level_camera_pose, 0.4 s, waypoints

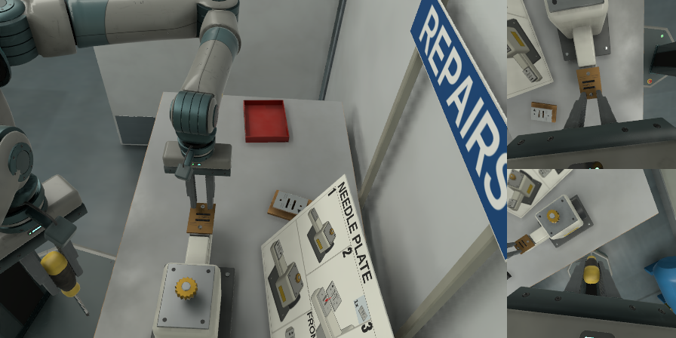R -260 578 284, 0 100 0, -65 0 -76, 29. L -82 736 545, 0 100 0, -100 0 3, 25. Base. Camera 870, 3 75 66, 100 -4 0
R435645321500600500435500424029 L480684386500600500400500503025 B500500500

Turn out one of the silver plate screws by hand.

R435645321500600500435500424000 L480684386500600500400500503020
